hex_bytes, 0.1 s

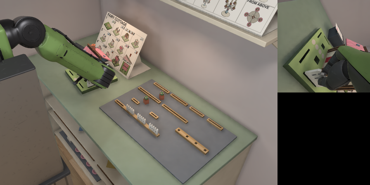R -268 973 1270, 37 88 29, -55 -4 84, 0, tips 16 41 124, 16 57 125, 7 45 63, -10 43 55. Base. Camera 1859, 1 64 77, 100 -1 0

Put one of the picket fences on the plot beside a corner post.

8057FA81480380C7F6FFF800800800800800800800800800800800800800800800
